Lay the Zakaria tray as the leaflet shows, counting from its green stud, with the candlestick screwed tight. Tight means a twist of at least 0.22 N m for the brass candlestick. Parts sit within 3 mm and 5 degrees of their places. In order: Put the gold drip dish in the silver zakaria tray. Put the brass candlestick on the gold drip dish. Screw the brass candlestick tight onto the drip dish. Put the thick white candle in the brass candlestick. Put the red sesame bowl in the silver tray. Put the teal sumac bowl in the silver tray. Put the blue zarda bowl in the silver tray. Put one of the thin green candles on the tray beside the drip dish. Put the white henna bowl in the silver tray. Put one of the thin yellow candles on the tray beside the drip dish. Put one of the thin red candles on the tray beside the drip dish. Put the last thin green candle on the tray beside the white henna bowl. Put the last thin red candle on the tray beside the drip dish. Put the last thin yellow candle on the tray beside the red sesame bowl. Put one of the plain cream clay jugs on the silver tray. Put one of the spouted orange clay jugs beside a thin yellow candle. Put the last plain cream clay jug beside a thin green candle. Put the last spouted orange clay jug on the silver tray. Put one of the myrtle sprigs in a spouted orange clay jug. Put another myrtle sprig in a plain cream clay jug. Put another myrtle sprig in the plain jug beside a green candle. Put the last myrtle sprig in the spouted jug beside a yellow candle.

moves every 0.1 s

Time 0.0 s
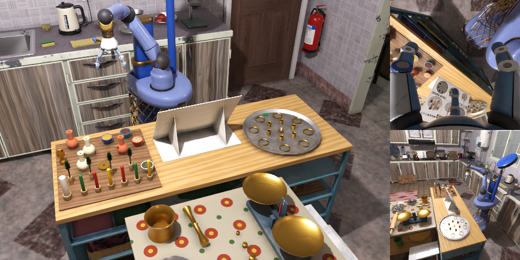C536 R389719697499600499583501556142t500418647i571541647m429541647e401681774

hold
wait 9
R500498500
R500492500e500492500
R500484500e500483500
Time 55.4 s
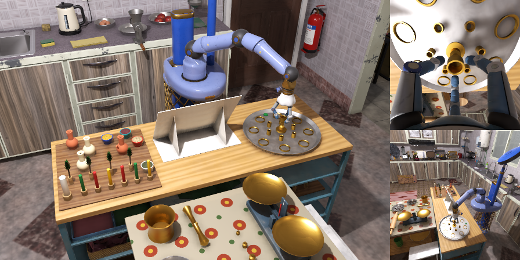C536 R614774649500600500599500486047t500469647i527516647m472516646e558688703

R500500500500448500500
R500500500500448500500
R500500500500449501500
R500500500500449501500
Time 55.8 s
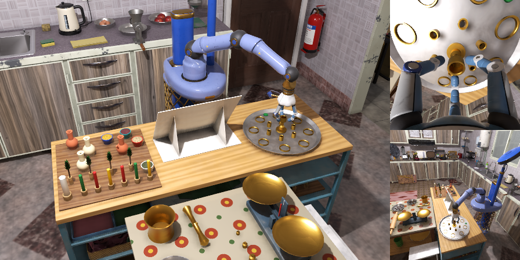C536 R614774649499600500580500560047t500469647i527516647m472516646e555688700

R500500500500449500500
R500499501500449500500
R499499500500448500500
R500500500500450500500
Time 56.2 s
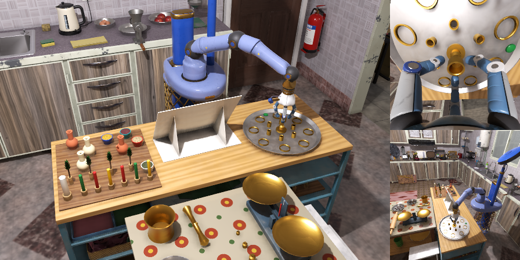C536 R614774648500600500515500599047t500469647i527516647m472516646e553688698

R500500500500456500500
R500500501500466500500
R499500500500481500500
R500500500500493500500
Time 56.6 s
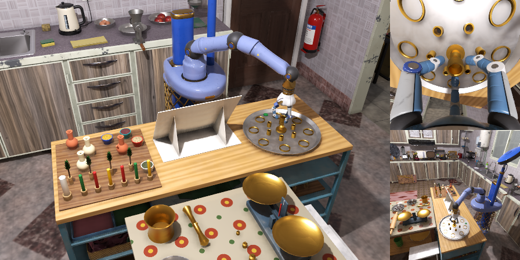C536 R614774649500600500474500597047t500469647i527516647m472516646e551689696

hold
hold
Rt500503500i498499500m502499500
Rt500505500i496497500m504498500
Rt500505500
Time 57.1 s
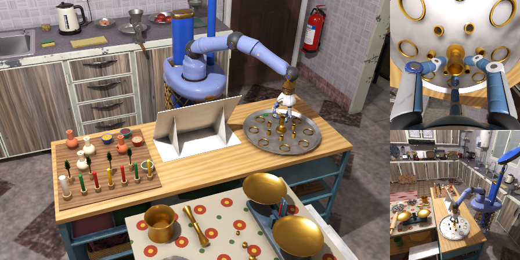C536 R614774649500600500473500596041t500472647i525514647m474515646e551689696

Rt500505500i496497500m504498500
Rt500505500i496498500m504498500
Rt500505500i496498500m504498500
Rt500505500i496498500m504498500
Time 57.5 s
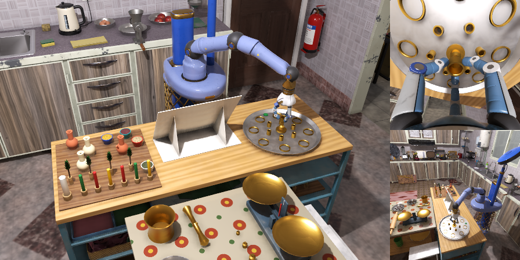C536 R614774649500600500474500596032t500478647i521512647m478513647e551689696

Rt500501500i499500500m500499500
Rt500505498i493496497m506496497
Rt500509495i487493493m512492494
Rt500513494i483490491m517490492
R499499500
hold
Ri484492493m516492493
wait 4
R499498500
hold
